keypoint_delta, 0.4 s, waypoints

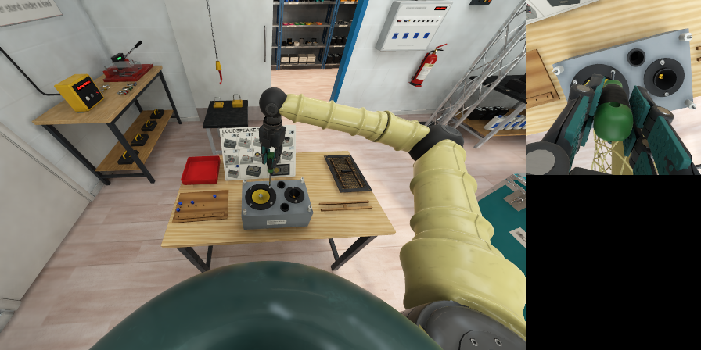R 33 481 517, 0 100 0, 88 0 -47, 31. Base. Head -5 48. Camera 802, 0 74 67, 100 0 0

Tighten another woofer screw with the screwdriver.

R497503501528500468476500530 B500500500 E504500
